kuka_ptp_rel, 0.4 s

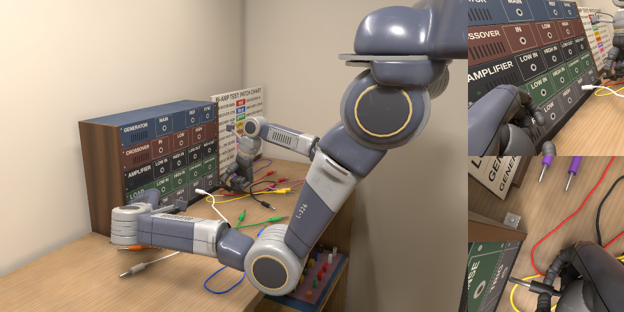R joints 21 39 -18 64 19 -83 101, 625 -246 850, 38 65 -65, 0 -71 -71, 2, tips 18 34 106, 19 57 108, 6 45 62, -10 43 56, -22 42 51. L joints 7 32 2 55 74 -67 -69, 612 67 887, 16 -63 -76, -61 54 -58, 11, tips 17 -28 107, 18 -66 108, 6 -43 74, -10 -40 66, -21 -39 59. Torso joints 614. Base. Camera 5 737 1311, 49 -83 -28, -86 -51 -1

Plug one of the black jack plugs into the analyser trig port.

R: PTP_REL {A1 0.12, A2 0.79, A3 0.20, A4 -0.91, A5 0.20, A6 0.04, A7 -0.45}
R: GRIP(0.5)
